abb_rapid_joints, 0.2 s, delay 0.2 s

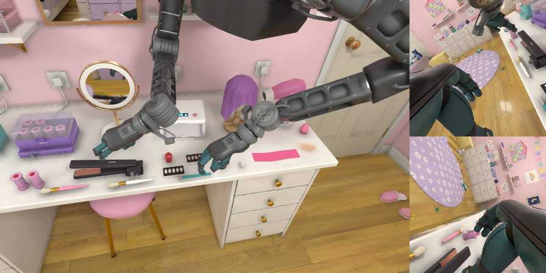R joints 7 11 -66 97 -45 -87 47, 392 -35 181, 25 -52 -81, 97 20 17, 63, tips 15 8 125, 23 86 126, 6 86 125, -10 40 66. L joints -66 27 -21 129 -63 -27 75, 147 164 171, 18 -8 -98, -98 7 -19, 57, tips 15 -11 125, 23 -84 126, 6 -83 125, -10 -40 66. Torso joints 651. Base. Camera 438 561 730, -40 -63 -66, -86 51 4
T_ROB_R: MoveAbsJ [7.3,11.2,-65.8,96.6,-45.2,-86.9,46.9], vmax, fine, tool0;
T_ROB_R: g_MoveTo 63.0;
T_ROB_R: Set_thumb [14.8,7.9,124.8];
T_ROB_R: Set_index [23.5,86.1,125.6];
T_ROB_R: Set_middle [6.0,85.8,125.2];
T_ROB_R: Set_ring [-9.9,40.3,66.0];
T_ROB_L: MoveAbsJ [-66.3,26.8,-20.9,129.2,-63.3,-26.9,75.3], vmax, fine, tool0;
T_ROB_L: g_MoveTo 57.4;
T_ROB_L: Set_thumb [15.0,-10.9,124.7];
T_ROB_L: Set_index [23.4,-83.6,125.8];
T_ROB_L: Set_middle [6.5,-83.0,125.3];
T_ROB_L: Set_ring [-10.0,-40.2,66.0];
Set_torso [650.9];
Set_base [0.0,0.0,0.0];

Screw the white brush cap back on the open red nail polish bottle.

T_ROB_R: MoveAbsJ [5.8,7.6,-75.5,81.1,-54.3,-85.5,49.7], vmax, fine, tool0;
T_ROB_R: g_MoveTo 54.4;
T_ROB_R: Set_thumb [14.9,15.2,124.8];
T_ROB_R: Set_index [23.5,82.8,125.7];
T_ROB_R: Set_middle [6.0,81.1,125.2];
T_ROB_R: Set_ring [-9.9,40.2,66.7];
T_ROB_L: MoveAbsJ [-65.0,33.3,-36.0,122.3,-77.6,-39.1,92.3], vmax, fine, tool0;
T_ROB_L: g_MoveTo 45.1;
T_ROB_L: Set_thumb [15.0,-14.7,124.7];
T_ROB_L: Set_index [23.4,-80.0,125.6];
T_ROB_L: Set_middle [6.5,-77.7,125.3];
T_ROB_L: Set_ring [-10.3,-40.1,65.8];
Set_torso [651.8];
Set_base [-0.2,0.1,0.0];
